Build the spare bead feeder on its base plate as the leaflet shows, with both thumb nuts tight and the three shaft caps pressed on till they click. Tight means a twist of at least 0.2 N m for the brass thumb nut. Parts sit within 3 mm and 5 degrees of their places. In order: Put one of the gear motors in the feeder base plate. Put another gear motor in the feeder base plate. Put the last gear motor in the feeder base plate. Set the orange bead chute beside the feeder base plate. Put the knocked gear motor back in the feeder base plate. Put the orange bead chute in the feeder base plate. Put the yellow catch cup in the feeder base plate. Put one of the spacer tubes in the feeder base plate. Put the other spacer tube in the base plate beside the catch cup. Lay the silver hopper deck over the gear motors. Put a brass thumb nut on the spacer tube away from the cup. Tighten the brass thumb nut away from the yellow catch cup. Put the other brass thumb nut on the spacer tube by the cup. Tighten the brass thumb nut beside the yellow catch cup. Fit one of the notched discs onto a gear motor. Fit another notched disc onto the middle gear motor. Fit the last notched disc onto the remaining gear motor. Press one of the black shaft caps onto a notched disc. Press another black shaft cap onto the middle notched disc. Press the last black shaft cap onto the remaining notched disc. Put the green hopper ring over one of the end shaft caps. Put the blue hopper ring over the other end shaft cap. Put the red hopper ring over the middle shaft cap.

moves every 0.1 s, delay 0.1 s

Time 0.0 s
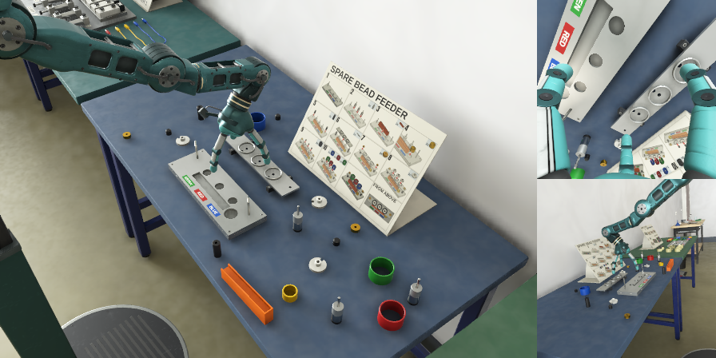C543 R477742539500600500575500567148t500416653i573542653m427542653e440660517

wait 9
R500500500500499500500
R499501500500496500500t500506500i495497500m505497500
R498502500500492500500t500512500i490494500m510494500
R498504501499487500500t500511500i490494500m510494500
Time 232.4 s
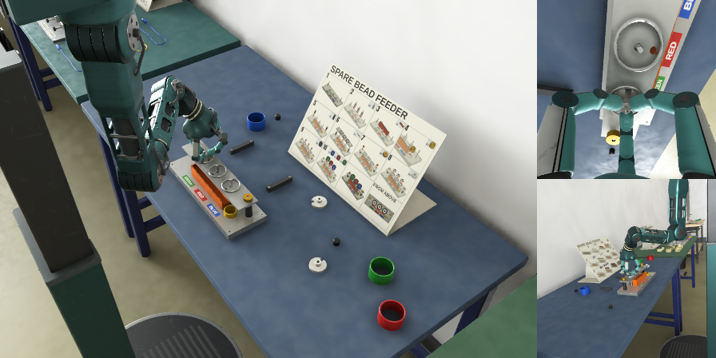C543 R454748543500600500403500474011t500485636i512507636m489507636e430697473

Rt500498500i501501500m498501500
Rt500498500i502501500m498501500
Rt500497500i502501500m497501500
Rt500495500i506503500m494504500
hold
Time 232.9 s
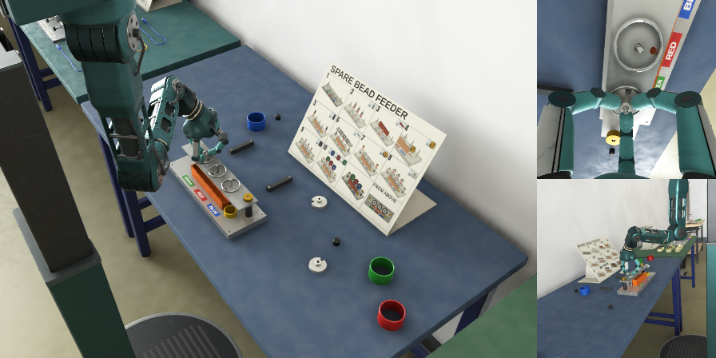C543 R454748543500600500403500474017t500482637i514508636m486508637e430697473

hold
hold
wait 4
R500499500
R500496500
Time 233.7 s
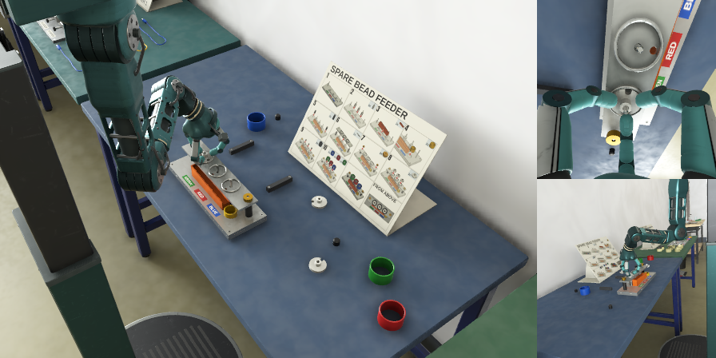C543 R454748543500600500403500474028t500478637i519511636m481511637e430697473

R500491500
R500486500
R500481500
R500476500
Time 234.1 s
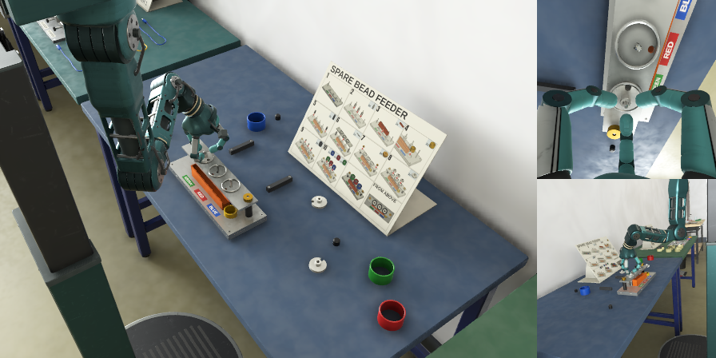C543 R454744543500600500403500474028t500478637i519511636m481511637e430697474

R500476500
R500482500
R500489500
R500495500500500500500
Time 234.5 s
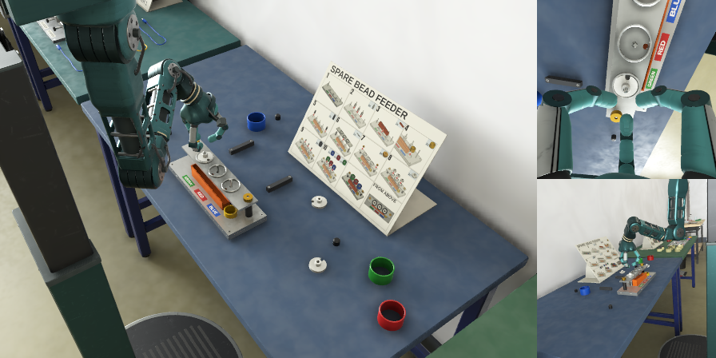C543 R454735543500600500403500474028t500478637i519511636m481511637e430697476

hold
hold
R511502496500503500500t500498500i502501500m498501500
R524505492500507500500t500493500i506504500m494504500
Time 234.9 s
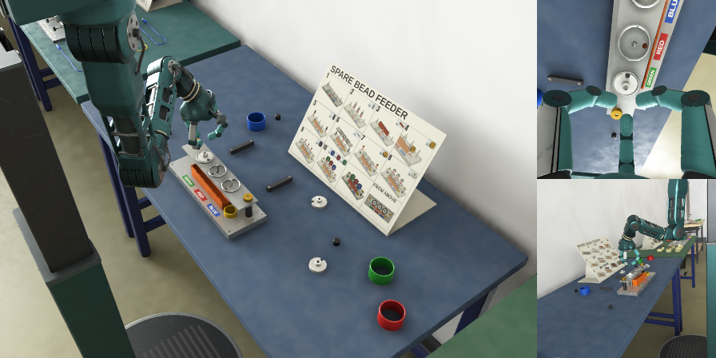C543 R454733543500600500403500474028t500478637i519511636m481511637e430697476

R535509488500510500500
R543510485500512500500
R547510484500514500500
R547511485500514499500
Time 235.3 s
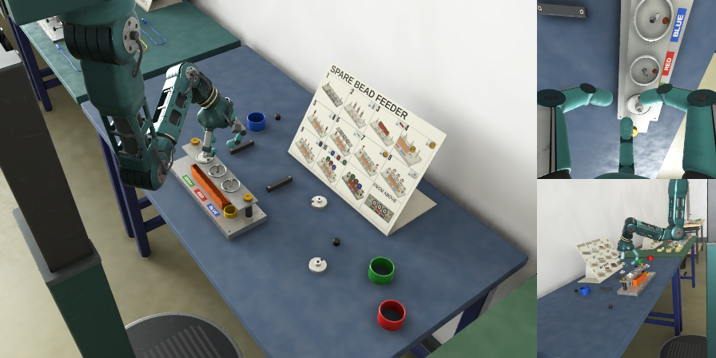C543 R468737538499600500401499488041t500471636i525514636m475514637e431697475

R547511485500514499500
R547511484500514499500
R547510484500514499500
R547511484500514499500
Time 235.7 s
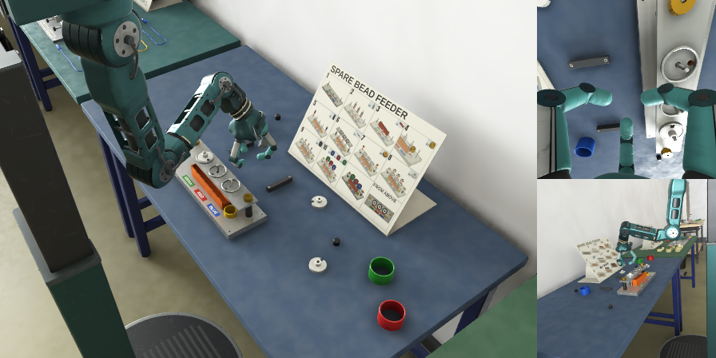C543 R488741531499600500400499509042t500471637i525515637m475515637e436696478

R548511485500514499500
R547510484499514499500
R547510484499514499500
R547510485500513499500
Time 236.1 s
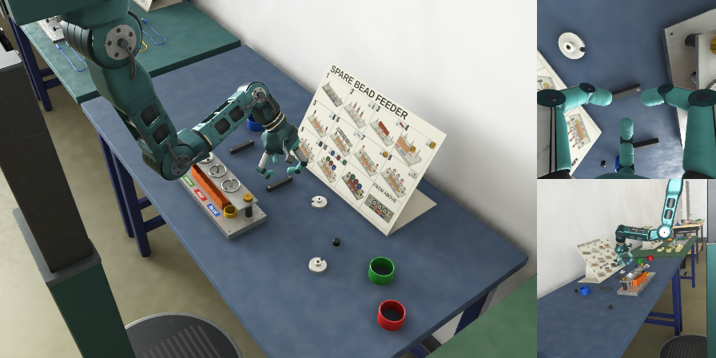C543 R508746524499600500404499530042t500471637i525515637m475515637e445694484

R543510486500512499500
R538508487500511499500
R530506490500509499500
R521504493500507499500
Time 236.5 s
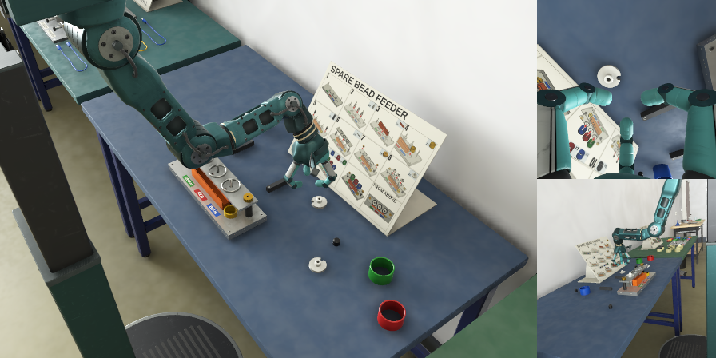C543 R527751518499600500412499547042t500471637i525515637m475515637e458690488

R511502497
hold
hold
R499500500
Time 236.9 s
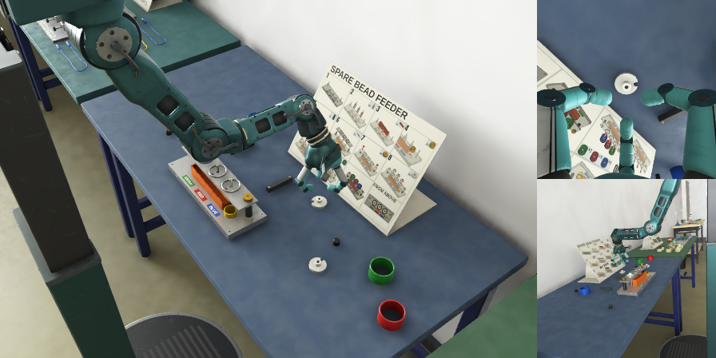C543 R533752516499600501415499552042t500471637i525515637m475515637e463687490

hold
hold
R500512500t500506500i496497500m505497500
R499525500
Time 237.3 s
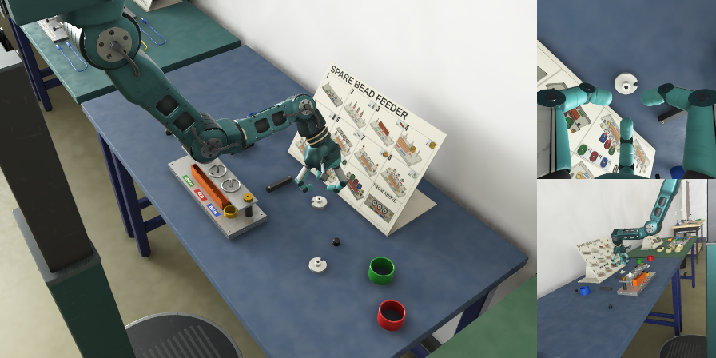C543 R533752516500600501415500552042t500471637i525515636m475515637e463687490

R499531499t500505500i496497500m505497500
R500529500t500503500i496497500m505497500
R501521500500500499500t500502500i496497500m505497500
R500512500t500503500i496497500m505497500
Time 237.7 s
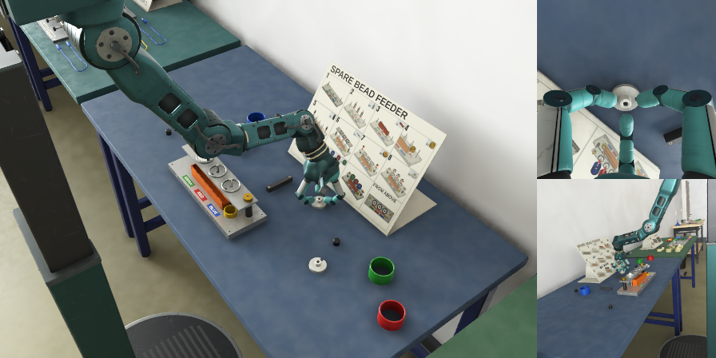C543 R533765516499600500415499552028t500478637i520511637m481511637e465686491

Rt500503500i496497500m505497500
R500501500t500504500i496497500m505497500
Rt500504500i496497500m505497500
Rt500504500i496497500m505497500
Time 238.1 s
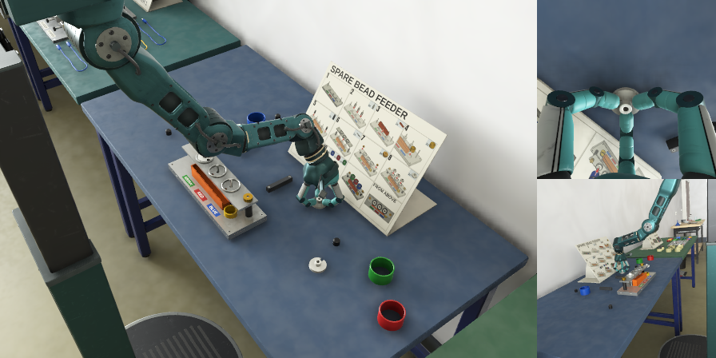C543 R533767516500600500414500552017t500482637i514508636m487507637e466685492

Rt500504500i496498500m499500500
Rt500500499i499500499m501499499
Rt500502498i496498497m504498497
Rt500504497i494496495m508495495
R500499500t500505497
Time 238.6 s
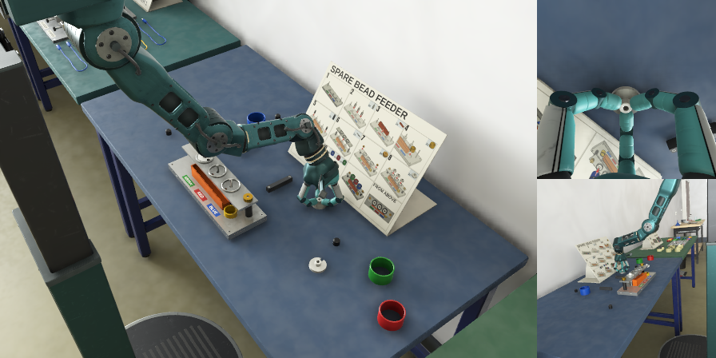C543 R533767516500600500414500552012t500484636i512507636m489506636e466685492

R499497500
R492494502500496500500
R482490504500492500500i493496495
R472487505500487500500m507496495
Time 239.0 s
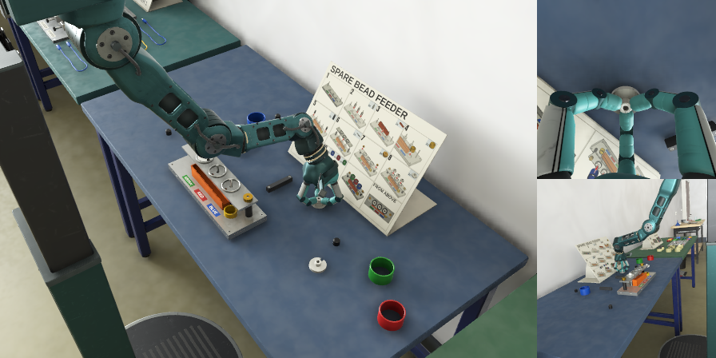C543 R532765516500600500413500550011t500484636i512507636m490506636e464687491

R466483505500484500500
R462482506500483500500t500505497i492496495
R463482507500483501500
R463482507500482501500
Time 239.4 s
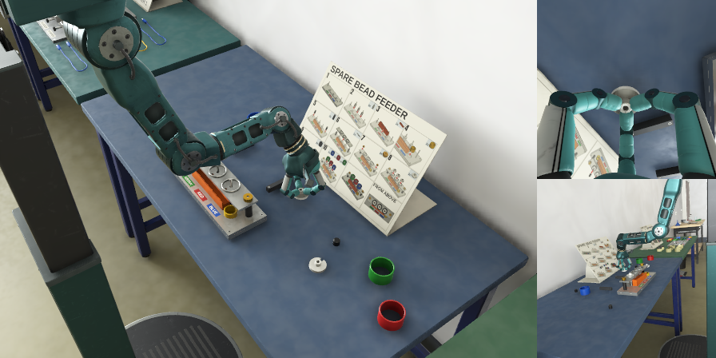C543 R518759519501600500405501530011t500484636i512507636m490506636e449693484

R463482507500482501500
R463482507500482501500
R463482507500482500500
R463482506500483500500
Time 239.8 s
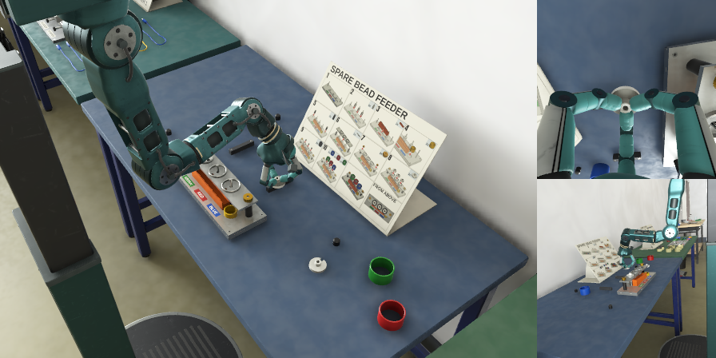C543 R502751522500600500400500504011t500484636i512507636m490506636e437696476

R463483507500483501500
R464483507500483501500
R464483507500482501500
R463483507500483501500
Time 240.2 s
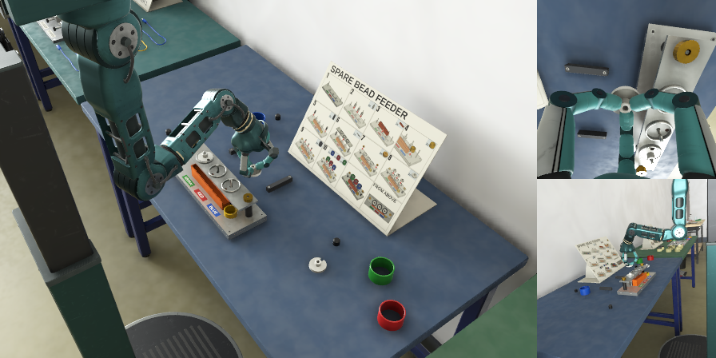C543 R486743525501600500403501478011t500484636i512507636m490506636e429697469

R463485507500483501500
R465490506500484501500
R468497506500486501500
R478505505500489501500
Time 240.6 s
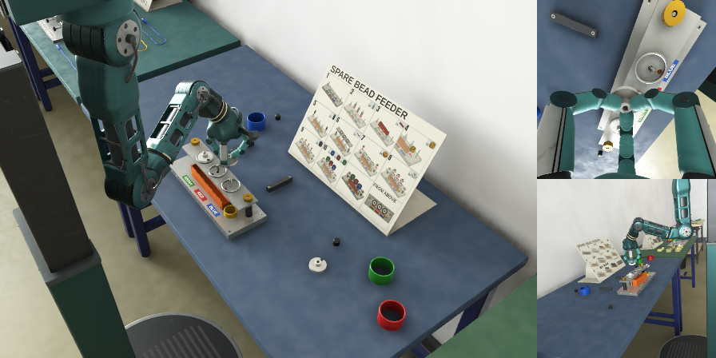C543 R470737527501600500411501454011t500484636i512507636m490506636e426697462

R489510502500492501500
R496508501
hold
hold
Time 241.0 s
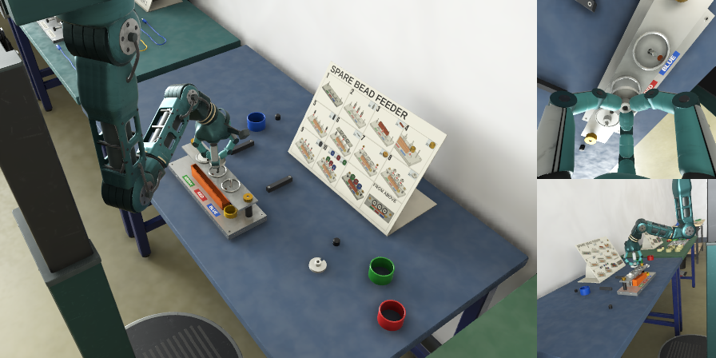C543 R464739529500600499418500443011t500484636i512507636m490506636e426696459

hold
R499501500
R498503499
R499504499
R500505500
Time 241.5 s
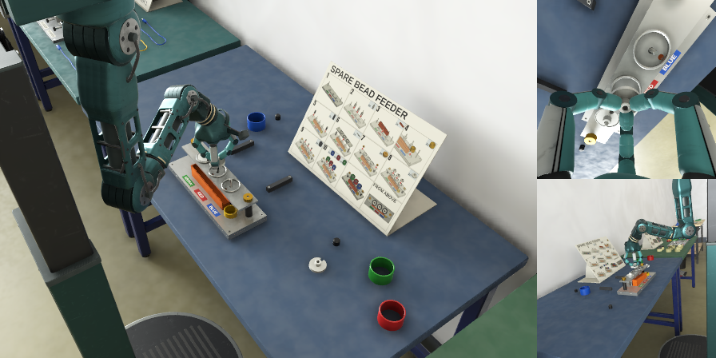C543 R463740529500600500418500443011t500484636i512507636m490506636e426696459

R500505500
R500505500
R500505500
R500506500
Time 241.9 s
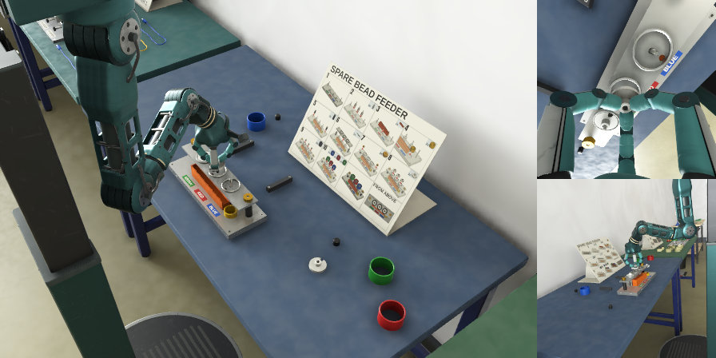C543 R463742528500600500418500443010t500484636i512507636m490506636e425696458

R500506500
R500505500
R500505500
R500505500
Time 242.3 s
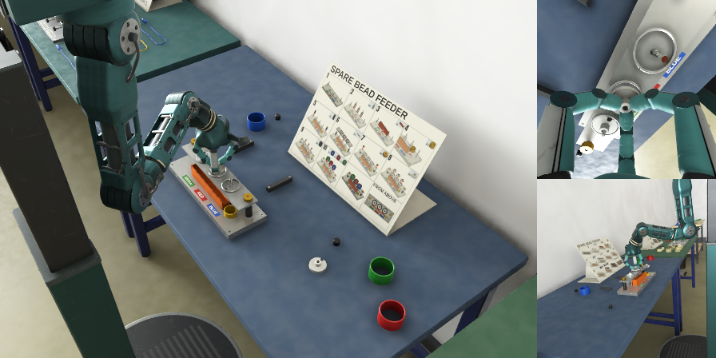C543 R463745528500600500418500443010t500484636i512507636m490506636e425696458

R500505500
R500505500
R500505500
R500505500
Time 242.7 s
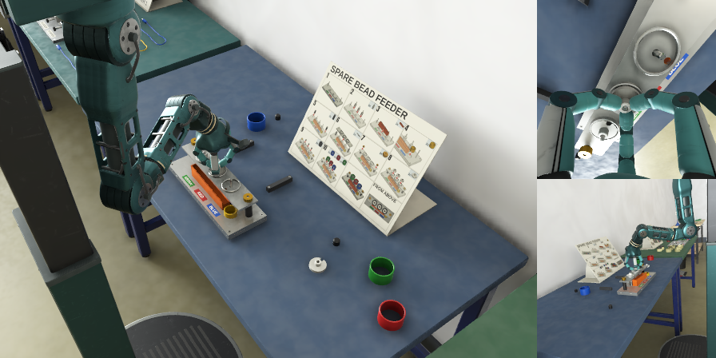C543 R463747529500600500418500443010t500484636i512507636m490506636e425696457

R500504500
hold
hold
Rt500504498i494496496m505496496
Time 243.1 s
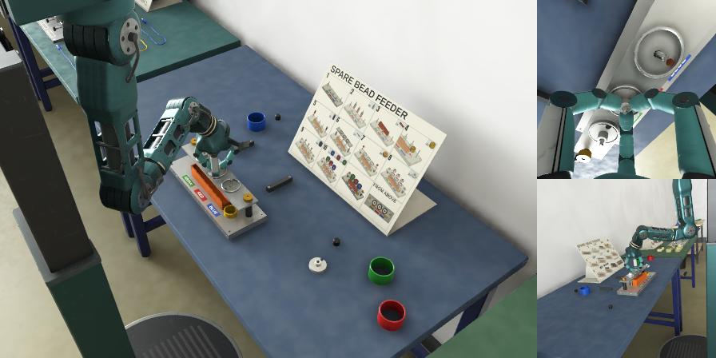C543 R463748529500600500418500443012t500483636i512507636m490506636e425696457

Rt500501500i498499499m502499499
Rt500499500i501500500m499500500
Rt500499500i501501500m499501500
Rt500498500i502501500m498501500
Rt500497500i502501500m498501500
Rt500494500i506503500m493504500
Rt500493501i507504501m491505501
Rt500493501i507504501m491505501
Ri506503501m493504501
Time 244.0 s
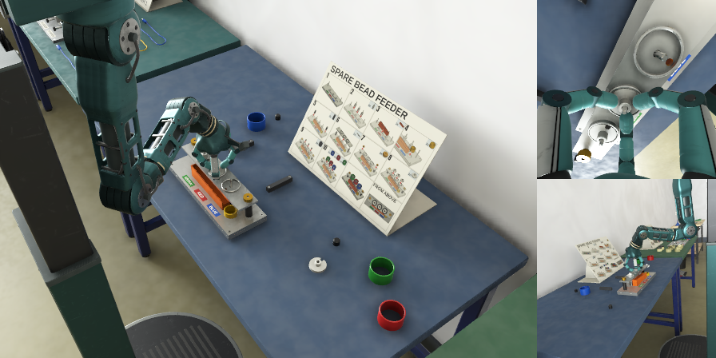C543 R463748528500600500418500443024t500478636i517510636m484509636e425696457

Ri503502501m498501501
Rt500500501i500500501m500500501
Rt500503500i499500500m501500500
R500500500t500506498i495497497m504498497
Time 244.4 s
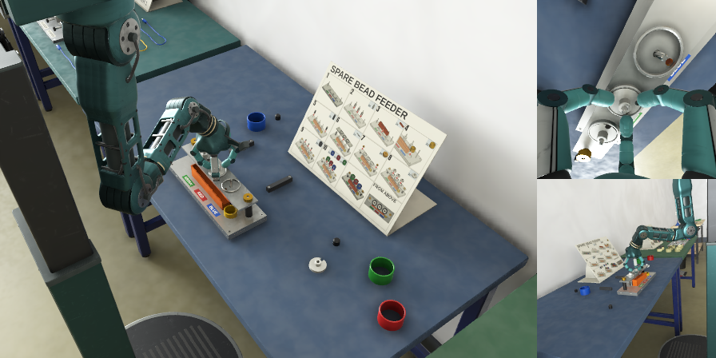C543 R463748528500600500418500443033t500474637i521512637m479512637e425696457

R500499500500503500500t500502499i499499499m502499499
R500498500500520500500t500502499i496498498m504498498
R500499501500540500500t500499501i500500501m500500501
R500500501500549500500t500502499i497498499m503498499
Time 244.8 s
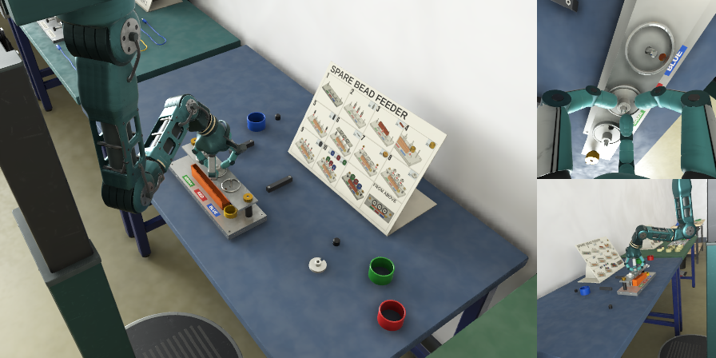C543 R463748528500600500408500462025t500478635i517510635m482510635e426696458

R501499501500547500500t500500501i502501502m498501502
R501499502500530499500
hold
hold
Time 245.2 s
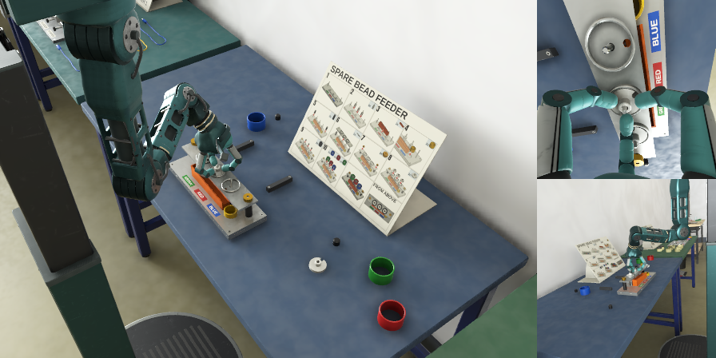C543 R463748529501600500401501515027t500478636i518511636m481511636e429697467

hold
R500500501500500501500t500505500i496497500m504497500
R500500501
Rt500505500i495497500m504497500
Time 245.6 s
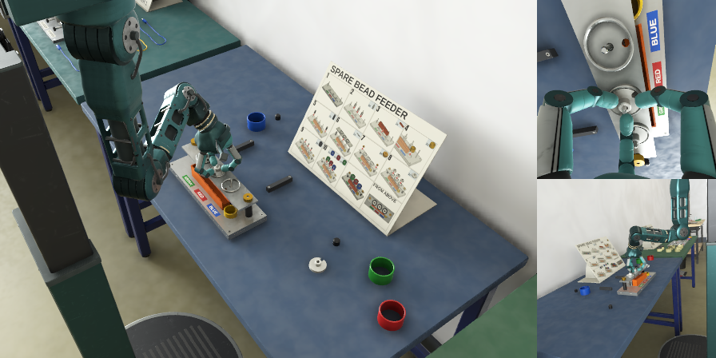C543 R463748529500600500401500515023t500481636i517510637m483510637e429697468

Rt500504500i495497500m505497500
Rt500499500i496497500
Ri495497500m505497500
Ri499500500m505497500
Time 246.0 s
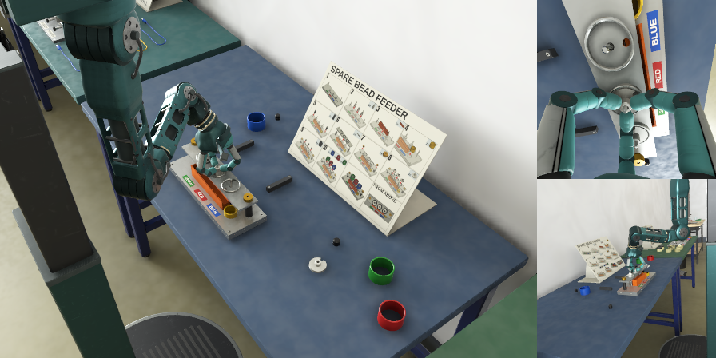C543 R463748529500600500401500515014t500483637i512507637m488507637e429697468

Ri499499499m501500499
Rt500503499i496498497m503498497
Rt500506497i493496495m505497495
hold
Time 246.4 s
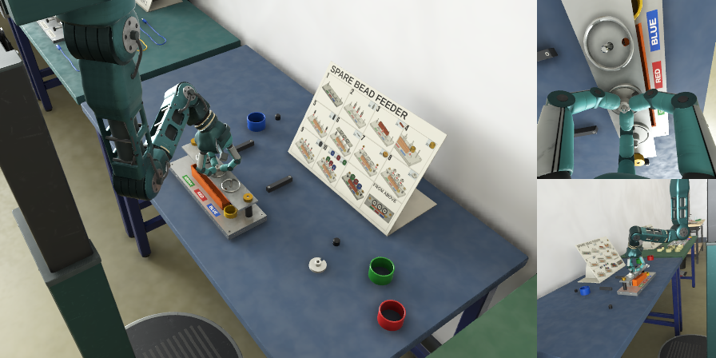C543 R463748529500600500401500515011t500482636i511506636m490506636e429697468

hold
Rt500504498
hold
hold
hold
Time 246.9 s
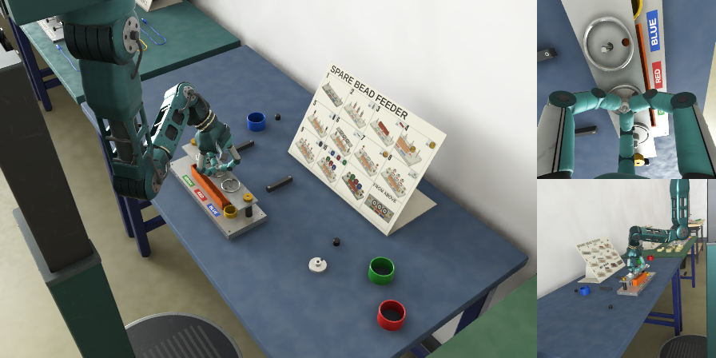C543 R463748529500600500401500515011t500483636i511506636m490506636e429697468

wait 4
R500500500500490500500
R500500499500471500500
R500500499500458500500
R500500499500454500500
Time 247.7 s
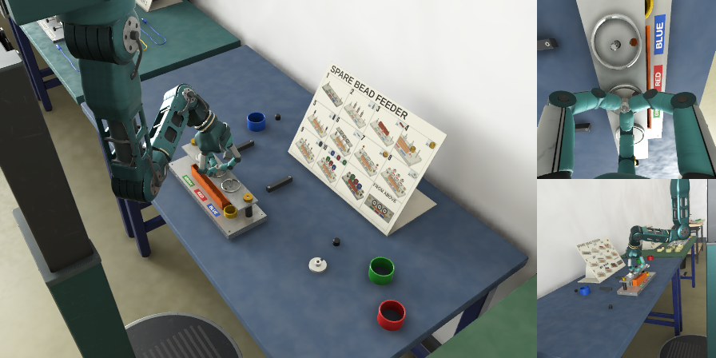C543 R463748529500600500400499496011t500483636i511506636m490506636e428697465

R500500499501454500500t500505497i492497495m506497496
R500500499501454500500t500506496i491496494m507496495
R500500499501465499500i491496494m508496495
R501500500501483499500i491496493
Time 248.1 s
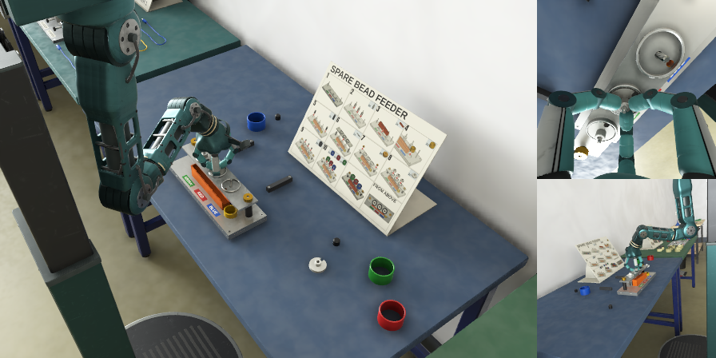C543 R463748528499600499426499433010t500484636i511506636m490506636e424696457

R500500500500495500500i491496494m508496495
Ri491496494m508496495
Ri491496494m508496495
Rt500503499i495498497m504498498
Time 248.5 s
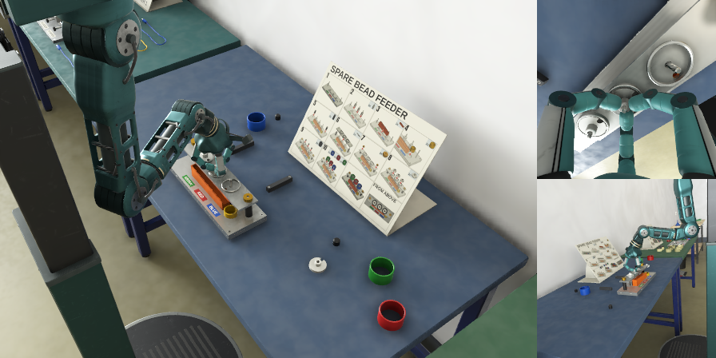C543 R463748528500600500437500422010t500484636i511506636m490506636e423696456

Rt500499500i499500500m501500500
Ri501500500m499500500
Rt500498500i502501500m498501500
Rt500498499i502501499m498501499
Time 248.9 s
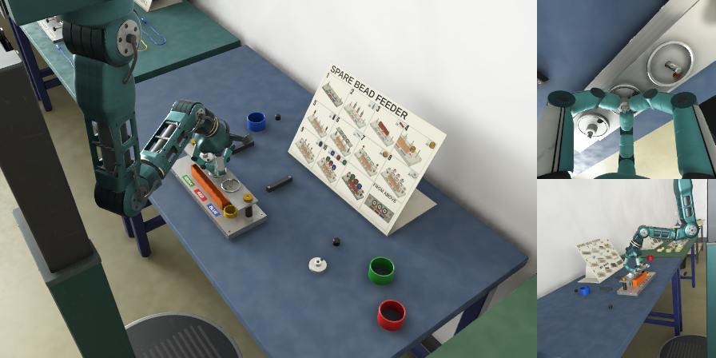C543 R463748528500600500437500423012t500482636i511506637m489506637e423696456

Rt500497500i503502500m497502500
Rt500495500i507504500m493504500
Rt500497500
Rt500499500m495503500
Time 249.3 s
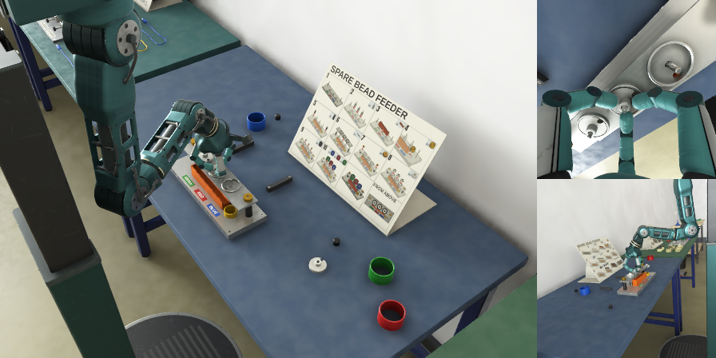C543 R463748528500600500437500423023t500478636i516509637m484509636e423696456

hold
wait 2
R500499500
R500496500
R500491500
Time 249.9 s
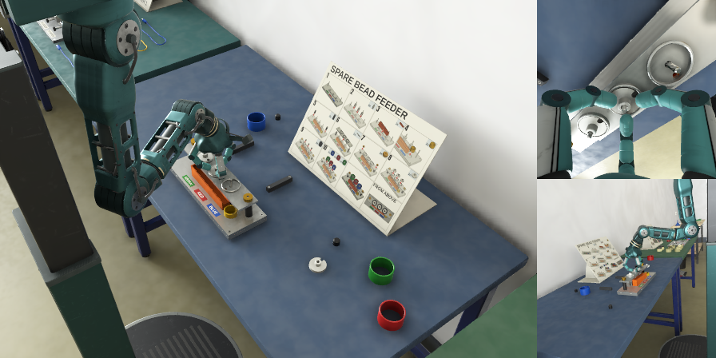C543 R463747528500600500437500423028t500477636i519511637m481511636e423696456

R500486500
R500481500
R500476500
R500476500
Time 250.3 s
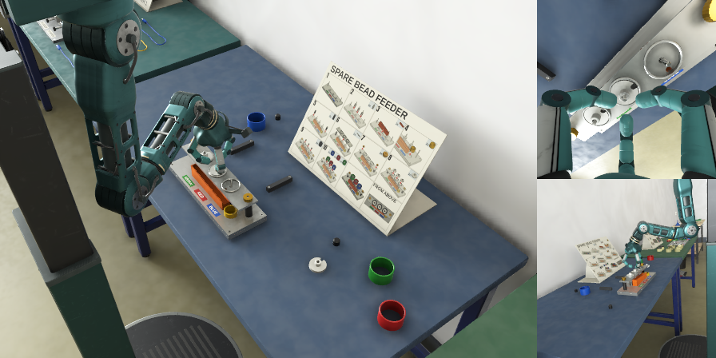C543 R463740528500600500437500423028t500477636i519511637m481511636e423696456

R500481500
R500489500
hold
R500499500
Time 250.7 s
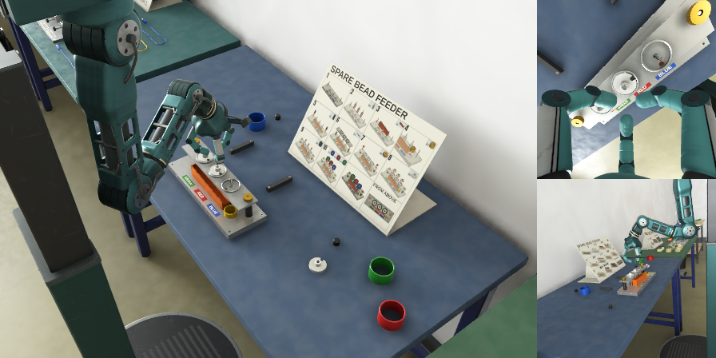C543 R463734528500600500437500423028t500477636i519511637m481511636e424696458

hold
hold
R501506501500503500500
R501512502500507500500
R501517502500510500500
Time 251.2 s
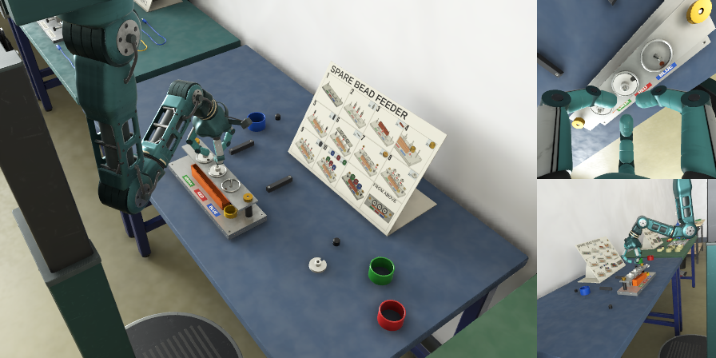C543 R463735528500600500434500425028t500477636i519511637m481511636e424696458

R501521501500512500500
R501522501500512500500
R500519500500511500500
R500514500501509499500
